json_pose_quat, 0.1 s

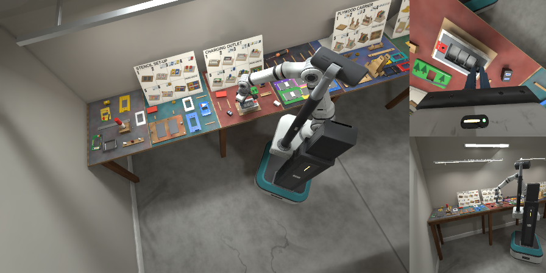R 81 496 60, 1 0 -100, -97 24 -1, 8. Base. Camera -715 314 1226, 36 25 -90, 40 -91 -9
{"arm": {"position": [0.081, 0.496, 0.060], "rotation": [0.003, -0.618, 0.786, -0.002], "gripper": 0.008}, "base": [0.000, 0.000, 0.000]}

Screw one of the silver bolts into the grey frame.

{"arm": {"position": [0.081, 0.496, 0.056], "gripper": 0.000}}
